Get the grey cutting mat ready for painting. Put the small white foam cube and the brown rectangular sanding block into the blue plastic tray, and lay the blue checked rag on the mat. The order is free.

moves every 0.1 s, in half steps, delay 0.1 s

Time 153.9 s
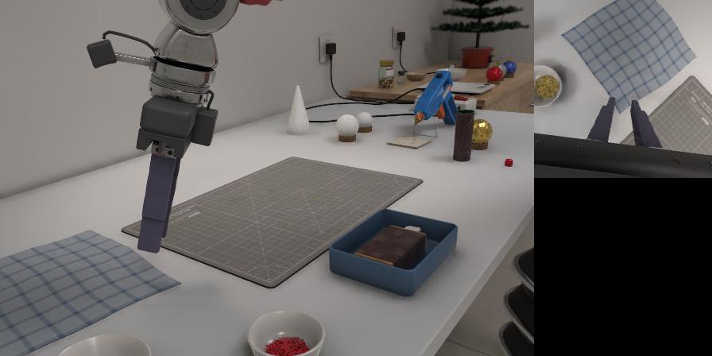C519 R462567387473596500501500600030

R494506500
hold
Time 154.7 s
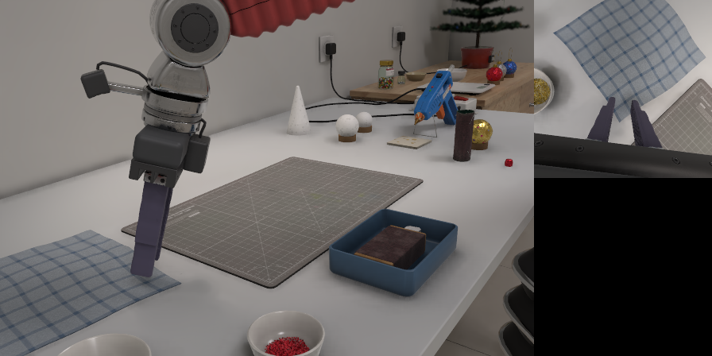C519 R460573387473596500500500600030

R498528500
R498520500
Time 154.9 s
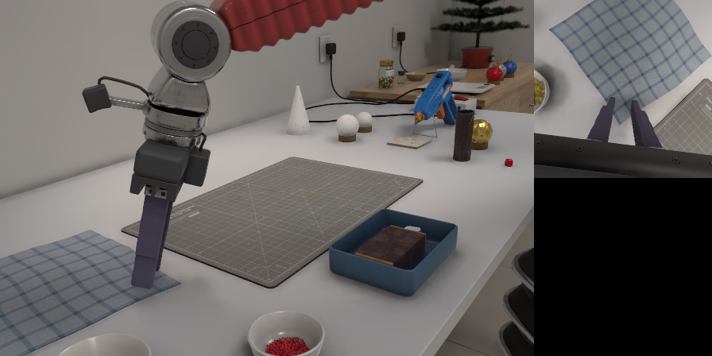C519 R460578387473596500500500600030

R500512500
R502508500500500500490
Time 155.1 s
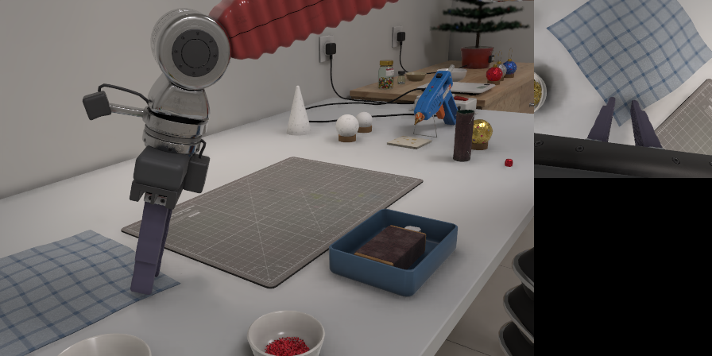C519 R459579387472596500500500600030

R502510500500500500490
R502510500500500500490
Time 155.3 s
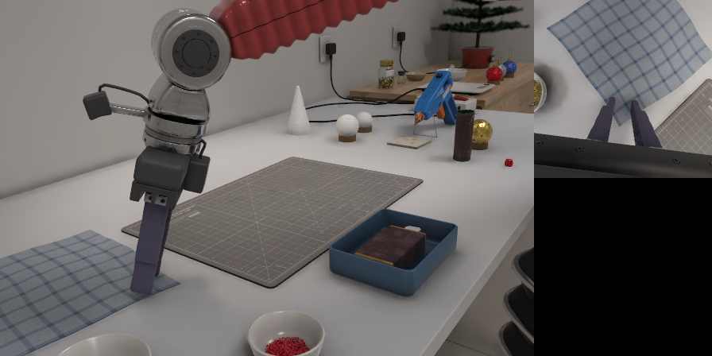C519 R459579387472596500500500600030

R502510500500500498490
R504510500500500498490
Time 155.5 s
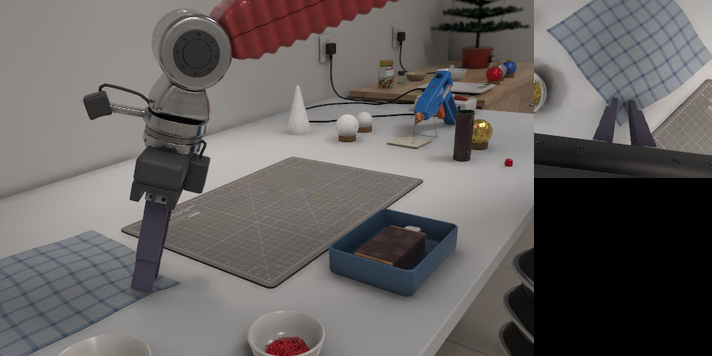C519 R459579387472596500500500600021

R504510502500500500490
R504510502500500500490
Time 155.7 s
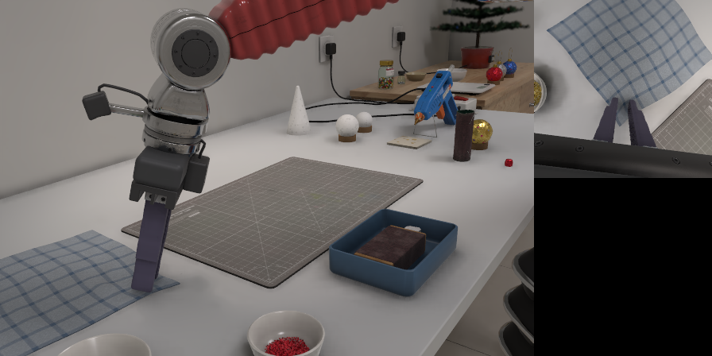C519 R459579387472596500500500600020

R502510500500500498494
R502510500500500498495
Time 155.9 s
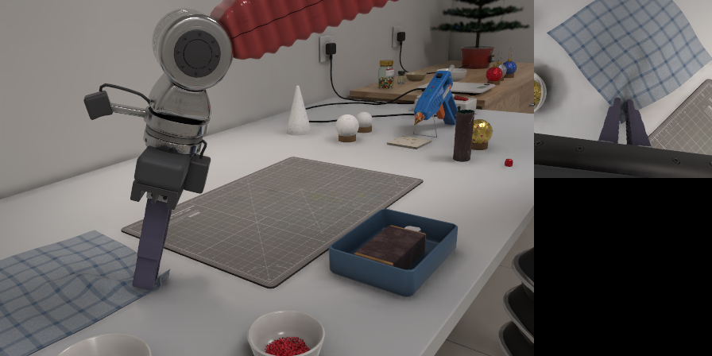C519 R459579387472596500500500600011

hold
R504510502500500500495
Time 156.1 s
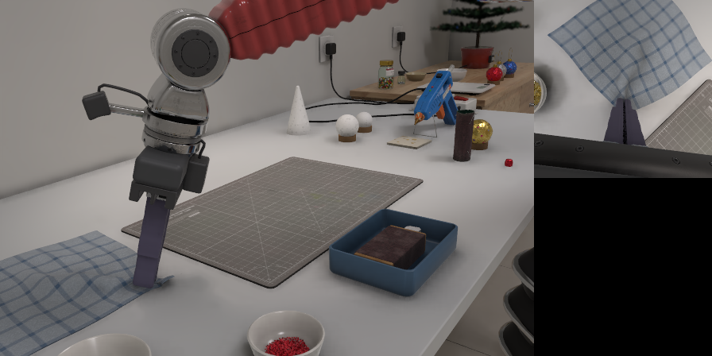C519 R459579387472596500500500600002

hold
hold
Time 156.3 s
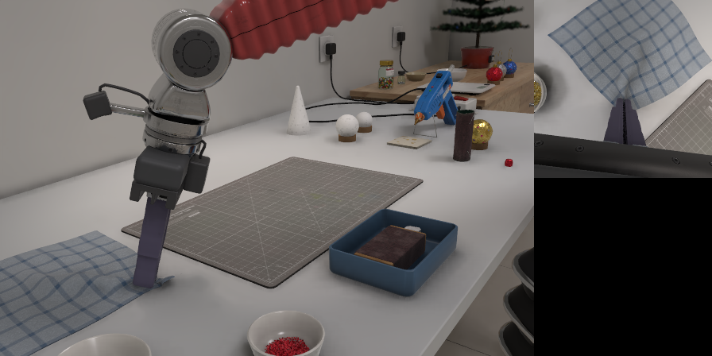C519 R459579387471596500500500600003

hold
hold
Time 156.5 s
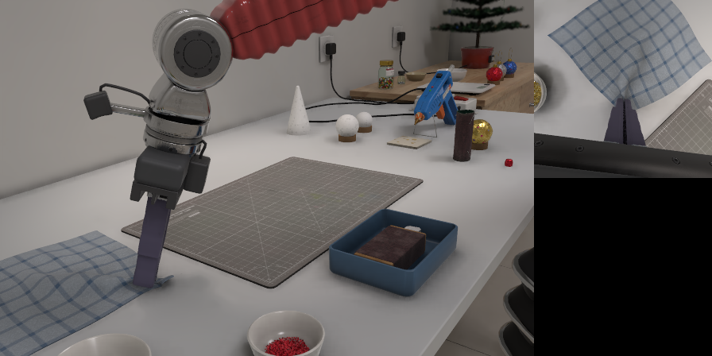C519 R459579387471596500500500600002

R504510500
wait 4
R506494506
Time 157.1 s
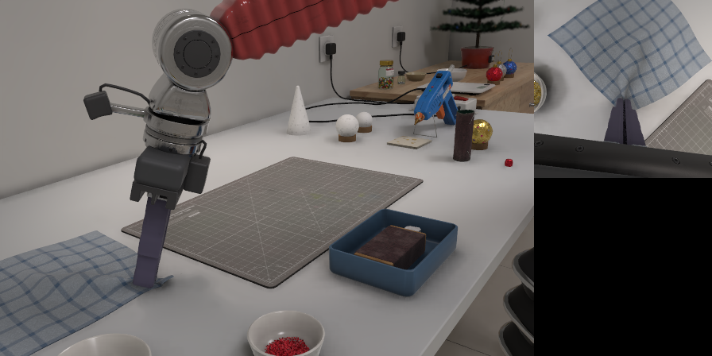C519 R459579387471596500500500600002

R510478514500498498500
R511454524500498498500
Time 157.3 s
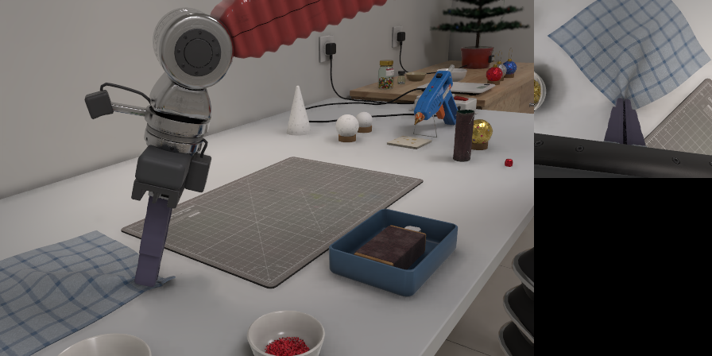C519 R459579387472596500500500600002

R513440532500496498500
R520442547500496498500
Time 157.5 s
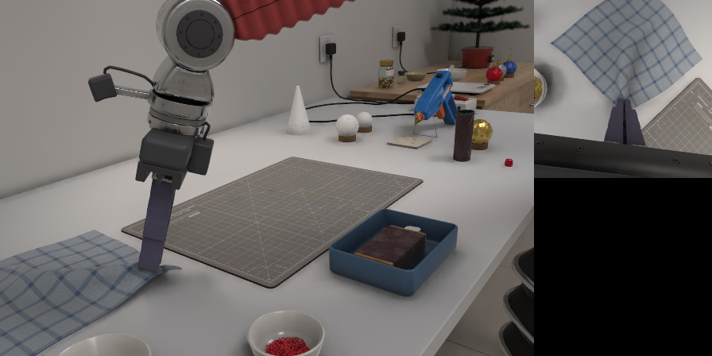C519 R461573391472596500499500600002

R526452565500496496500
R528470577500494496500
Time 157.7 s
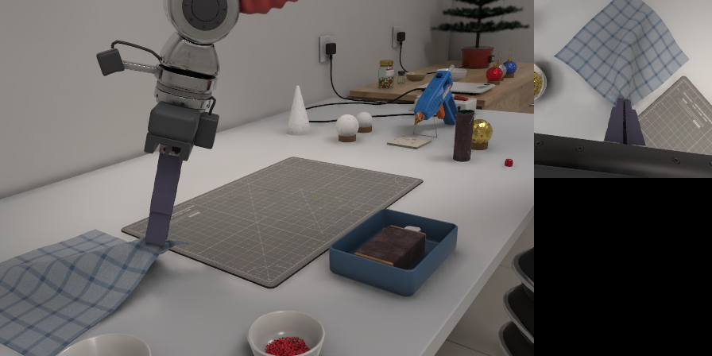C519 R463567396473596499498500600002

R529488583502494498500
R529498587502494498500
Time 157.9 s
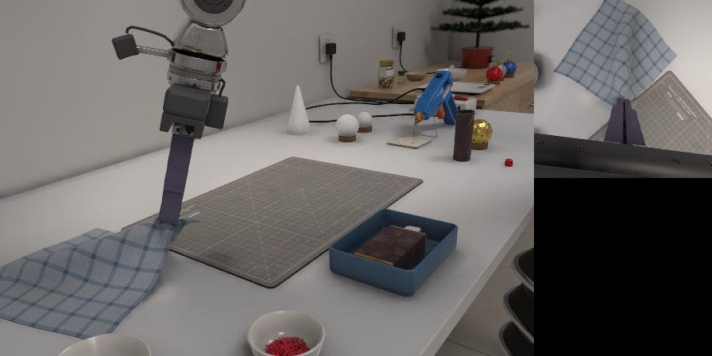C519 R466565405474597498495500600002

R527498587502494496500
R529500587500494496500
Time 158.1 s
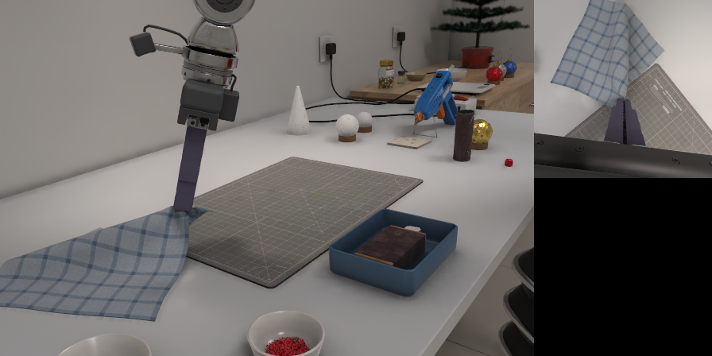C519 R469565414475597498493500600002

R531504585500494496500
R531512581502494498500
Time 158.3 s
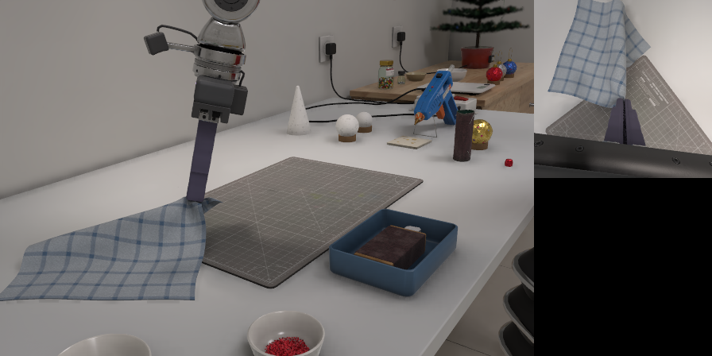C519 R472565424476597498491500600002

R532524577502492498500
R536530575502492496500
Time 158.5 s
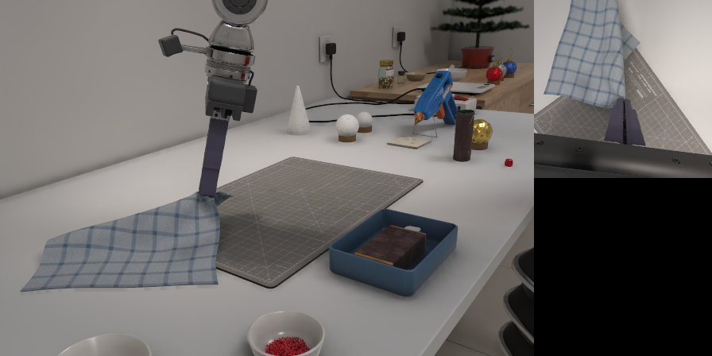C519 R475567430477597498489500599002

R542532575500494496500
R550524568500494498500
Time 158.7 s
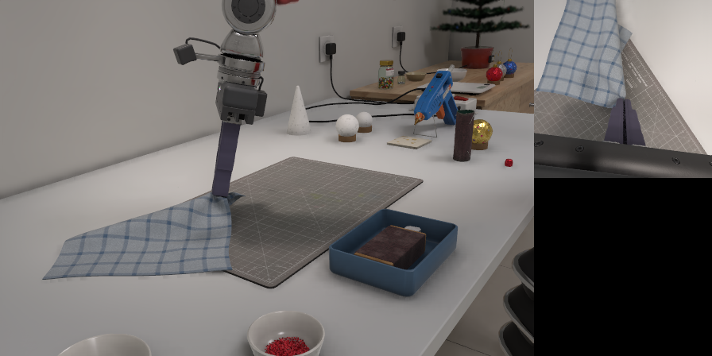C519 R480571440478598497485500599002

R560512562502494498500
R574504550502492496500
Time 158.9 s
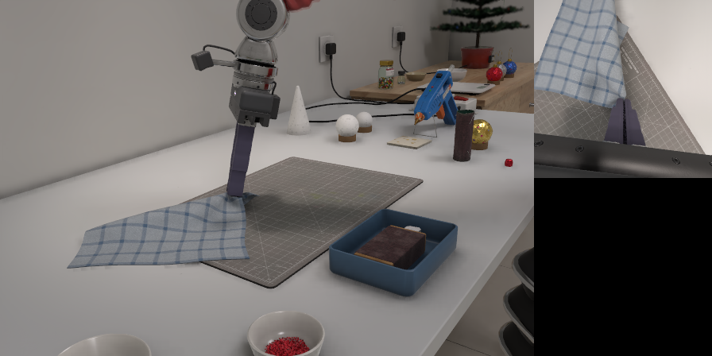C519 R485574448479598496483500599002

R583500533502492496500
R586498511500494496500
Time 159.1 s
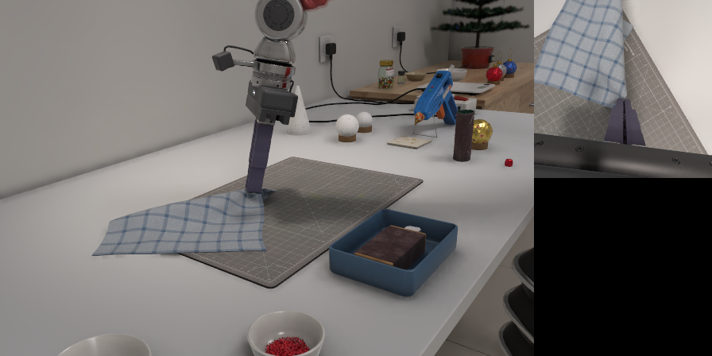C519 R494574453480598496480500598002

R588498495500496496500
R587498479500494496500
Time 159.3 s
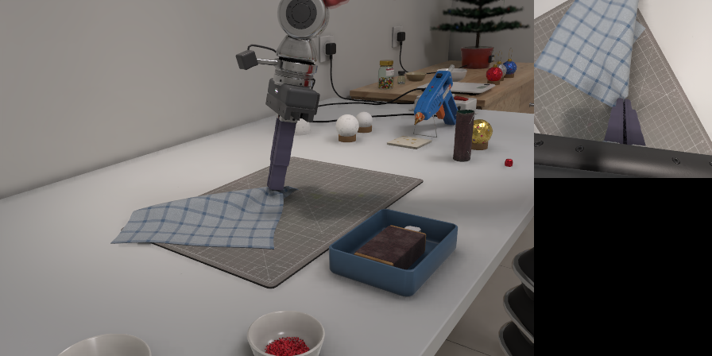C519 R503574453481598496478500598002

R585500467
R575508464500496498500
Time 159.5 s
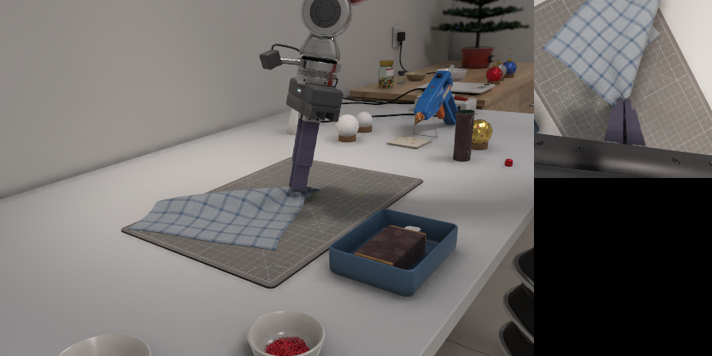C519 R512574450482598495476500597002

R561514466500496498500
R543518475500496496500
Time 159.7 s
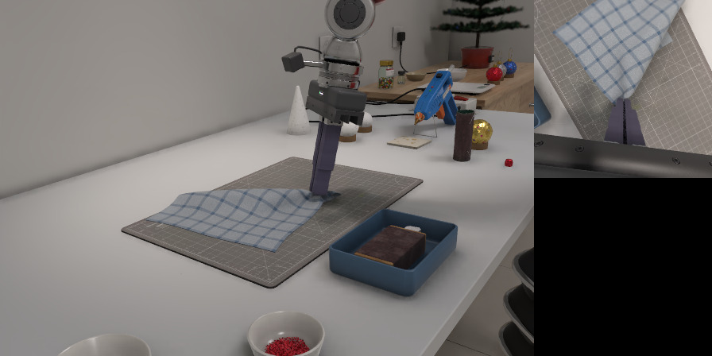C519 R520576446482598495475500597002

R527514483500498498528
R514510492
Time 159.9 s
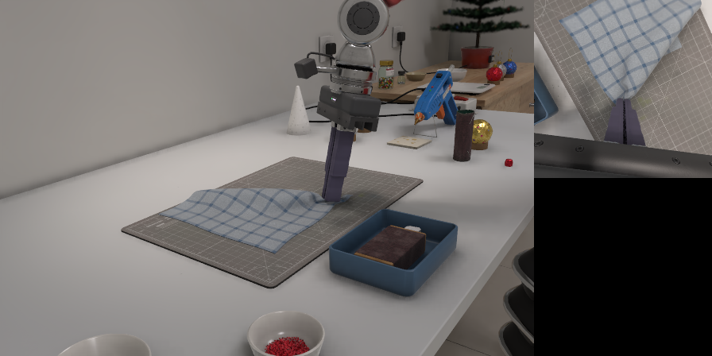C519 R524578444483598495474500597002

hold
hold
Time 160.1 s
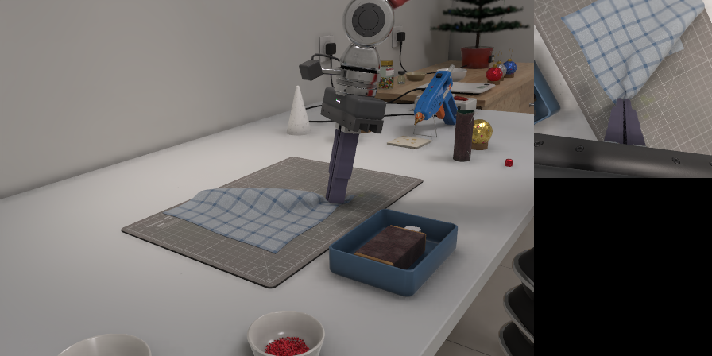C519 R525578443482598496474500597002

hold
hold
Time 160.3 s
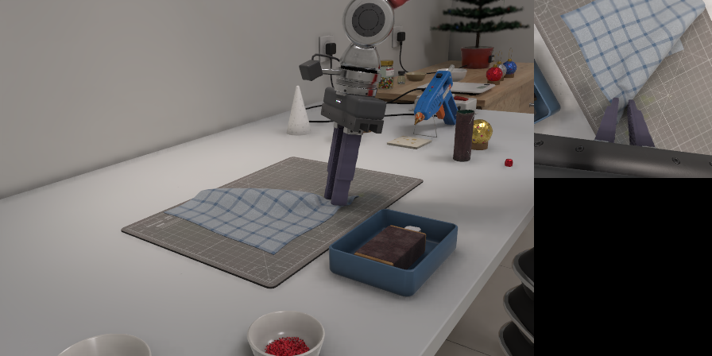C519 R525578443483598495474500597018

hold
hold
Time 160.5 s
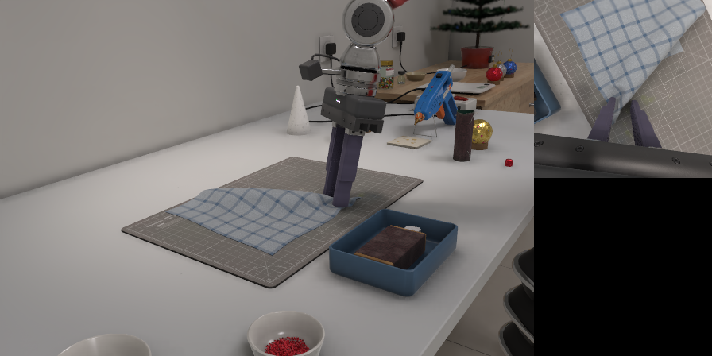C519 R525578443483598495474500596029

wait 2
R500484500
R500462500500498500500
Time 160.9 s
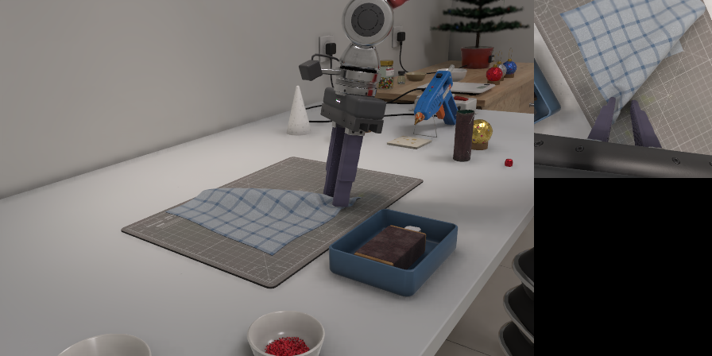C519 R525578443483598495474500596029

R490442504502490500500
R482436511504480498500
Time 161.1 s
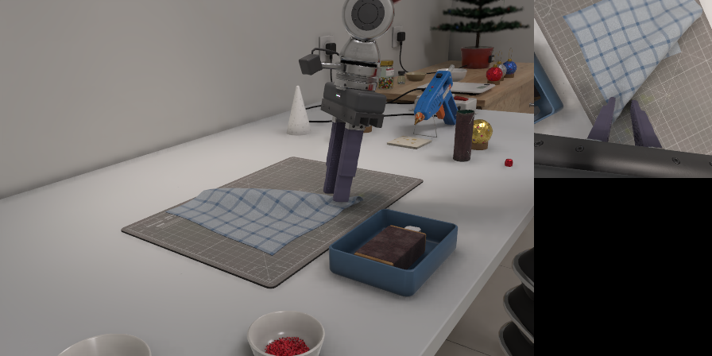C519 R525574443483598495473500596030

R474450515504470496500
R469468519504466496500
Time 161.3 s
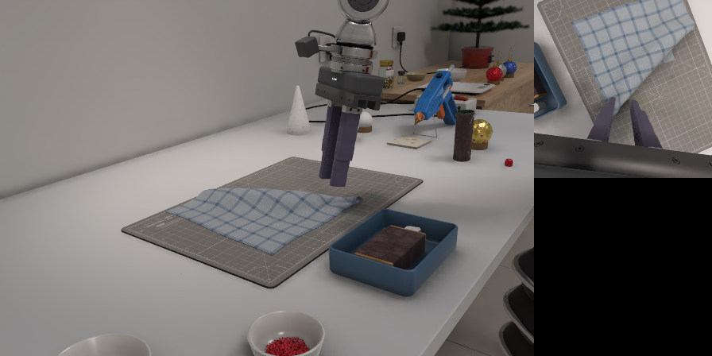C519 R523568444484599495466499594030

R465484519504466496500
R465490519504464498500
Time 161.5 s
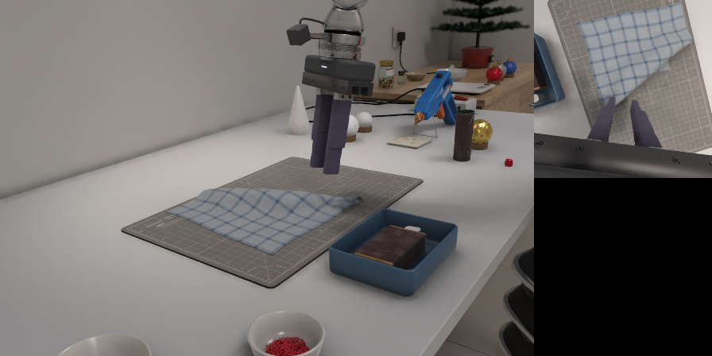C519 R520564446486599495455499589030

R467496519506464498500
R467498519506464496500
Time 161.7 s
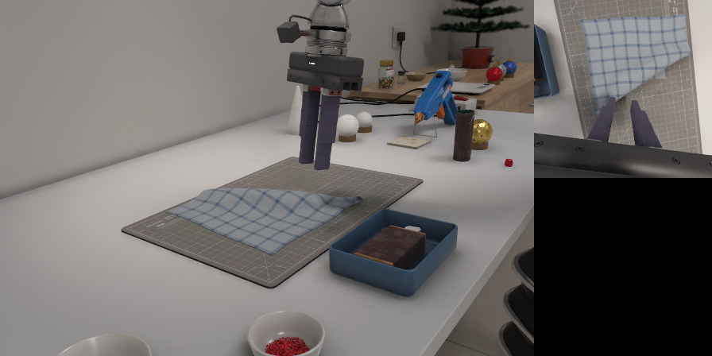C519 R517563448488599494446498584030

R467498517504466496500
R469498519504466498500
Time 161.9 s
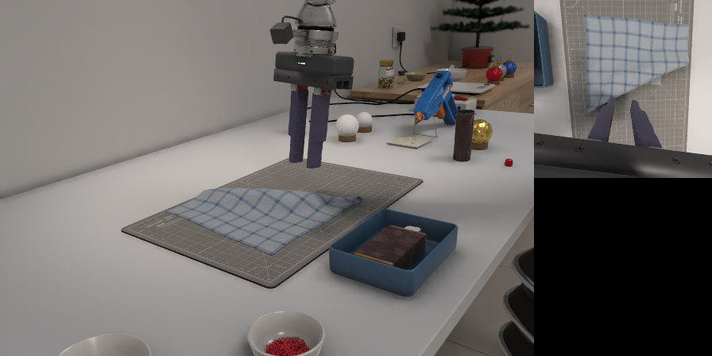C519 R512563450491599495432498574030

R469498519504464498500
R469498519506464498500
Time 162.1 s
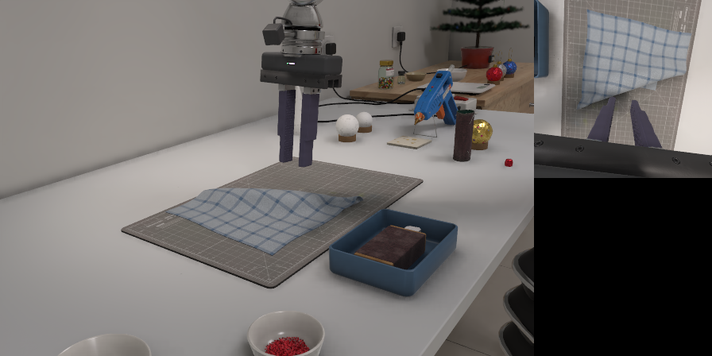C519 R510563452492600495426498567030

R469500519506466498500
R467498517504466496500
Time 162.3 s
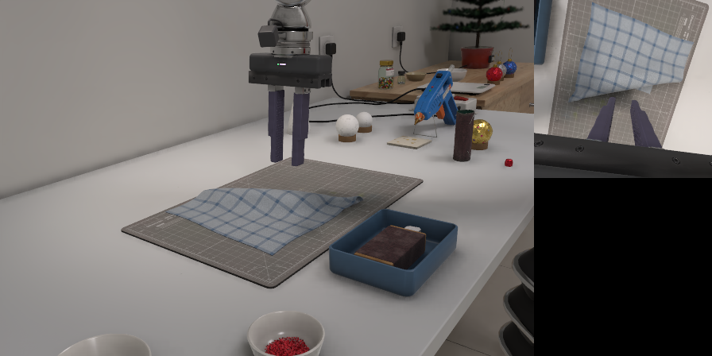C519 R505564454495600496415498553030

R465500519504464496500
R463500521506464498500
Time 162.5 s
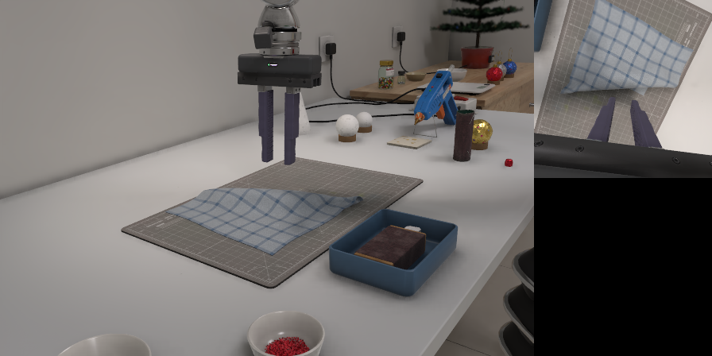C519 R502564456497600497409498541030

R459506521506466498500
R459512517504468498500
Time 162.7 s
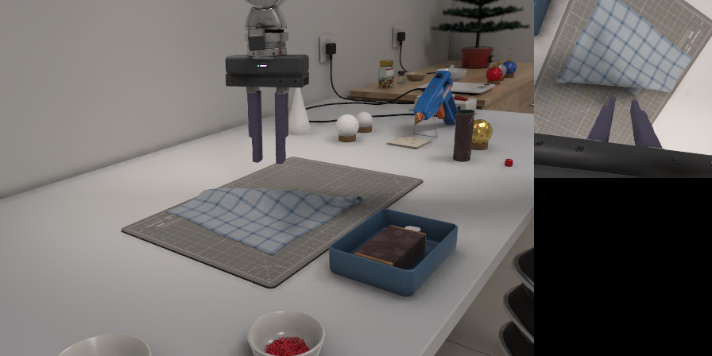C519 R498564459498600498404499528030

R468522507502478498500
R480526497502488500500
